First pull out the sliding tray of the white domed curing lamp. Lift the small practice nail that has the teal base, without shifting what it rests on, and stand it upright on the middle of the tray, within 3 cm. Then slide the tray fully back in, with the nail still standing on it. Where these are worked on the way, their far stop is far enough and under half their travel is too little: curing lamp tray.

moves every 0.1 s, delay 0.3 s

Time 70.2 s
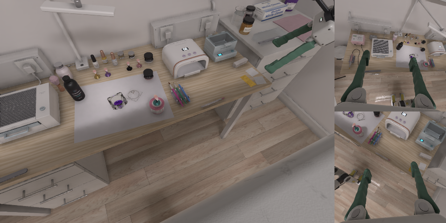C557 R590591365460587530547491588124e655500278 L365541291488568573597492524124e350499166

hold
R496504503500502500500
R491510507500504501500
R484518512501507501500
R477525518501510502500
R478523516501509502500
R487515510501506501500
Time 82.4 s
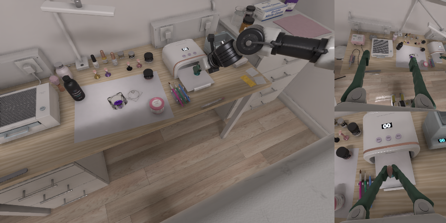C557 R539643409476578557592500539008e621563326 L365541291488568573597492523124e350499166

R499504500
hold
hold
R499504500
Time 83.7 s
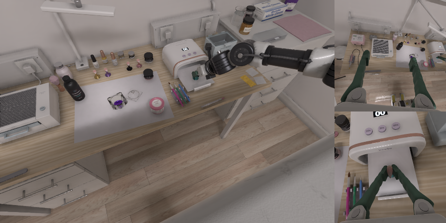C557 R539654412476578558592500538008e618569326 L365541291488568573597492524124e350499166

R500499500500500500537
hold
R500500500
hold
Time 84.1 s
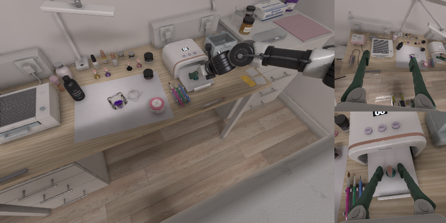C557 R539655412476578558592500538053e618569326 L365541291488568572597492524124e350499166

hold
hold
R502495494500500500540
R506490487500500500540
R509488480500500501540
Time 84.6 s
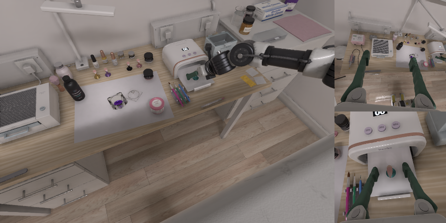C557 R539655412476578558592500538076e618569326 L365541291488568572597492524124e350499166

R511489475500500501534
R512494472501500500500
R512502472502500500500e520493487
R509512478502500501500
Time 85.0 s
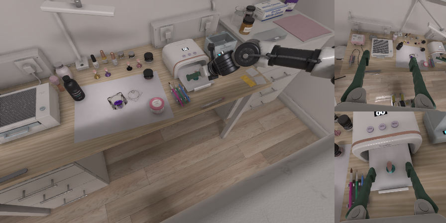C557 R541651406476578558592500538102e623567323 L365541291488568573597492523124e350499166

R506517486
R503518493
R501514499500500500467
R500509500
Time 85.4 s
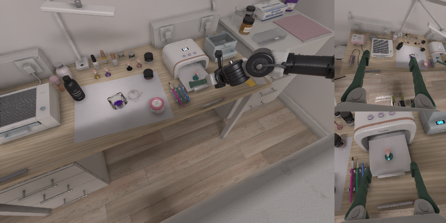C557 R546653394475576560593500538122e631566317 L365541291488568573597492523124e350500166

R499504500
hold
R500500500
hold
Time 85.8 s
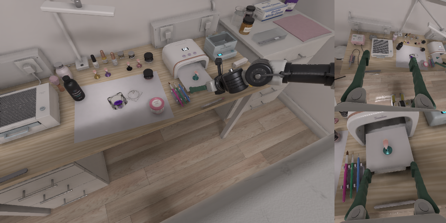C557 R547658393476576560593500538122e631568317 L365541291488568572597492523124e350499166

hold
hold
hold
R498500506
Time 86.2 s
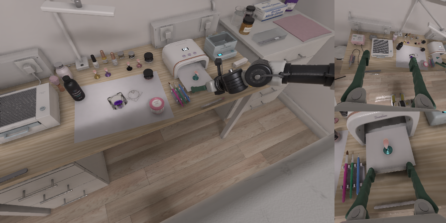C557 R546658393475576560593500538099e631568317 L365541291488568572597492524124e350499166

R495500513
R492500519
R490500524
R489500527
R488500528
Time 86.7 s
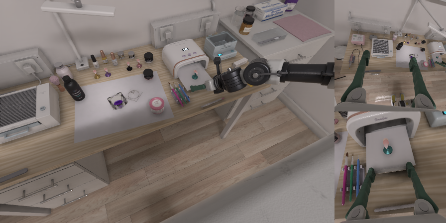C557 R545658396475576560592500538099e629568318 L365541291488568573597492524124e350499166

R488500528
R489500526
R491500522
R493500517
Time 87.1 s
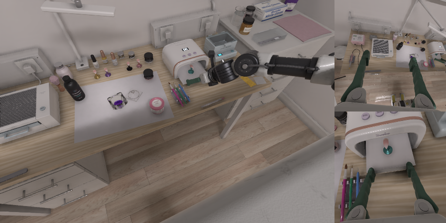C557 R540658409475576560592500538099e619571324 L365541291488568572597492524124e350499166

R495500512
R497500507
R498500504
R499500502501500501521
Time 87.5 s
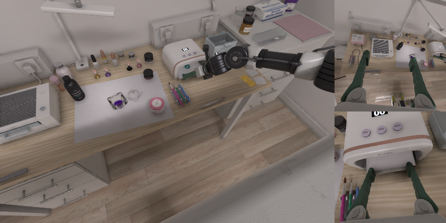C557 R537658417475576560592500539099e613572327 L365541291488568572597492524124e350499166

R499500502
hold
R499500502
R500500500500500500500
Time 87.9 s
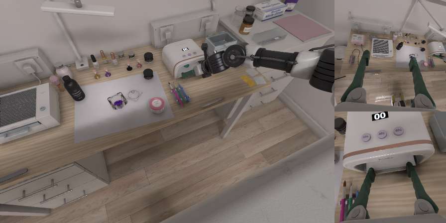C557 R536658419475576560592500539099e612573328 L365541291488568573597492524124e350499166

hold
hold
hold
hold
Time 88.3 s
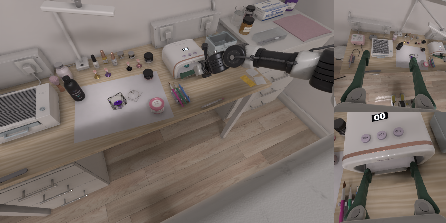C557 R536658419475576560592500538120e612573328 L365541291488568572597492523124e350499166

R503495493500500500504
R506488484
R511481475e525486492
R514477467e530482489
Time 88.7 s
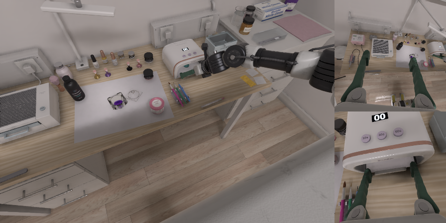C557 R536658419475576560592500538120e612573328 L365541291488568572597492524124e350499166

R516474464
R517473462
R516474463
R515476466
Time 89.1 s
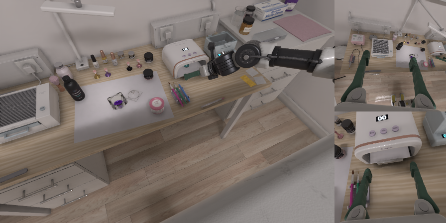C557 R541649407475575561592500538124e622567324 L365541291488568573597492523124e350500166

R511482474
R507488484
R503494493
hold
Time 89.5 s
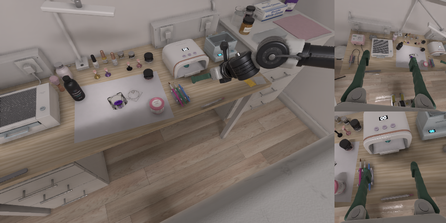C557 R548637390475575561592500538124e636558316 L365541291488568573597492523124e350500166

R500500500
hold
R500500500
hold
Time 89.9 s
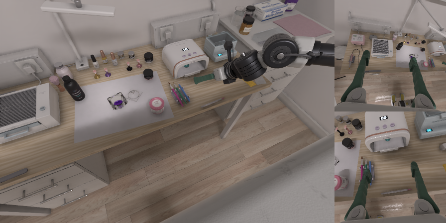C557 R549636388475576560592500538124e638557314 L365541291488568573597492523124e350499166

hold
hold
hold
hold
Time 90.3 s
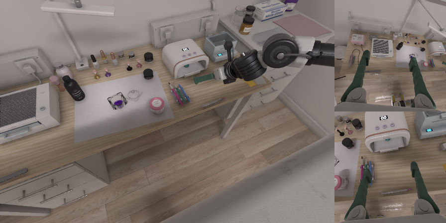C557 R549636388475576560592500538124e638557314 L365541291488568572597492524124e350499166

hold
hold
hold
hold
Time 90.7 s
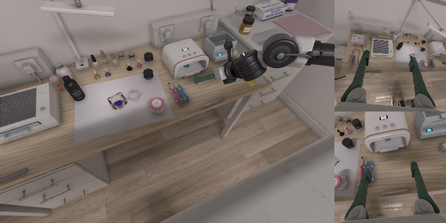C557 R549636388475576560592500538124e638557314 L365541291488568572597492524124e350499166

done
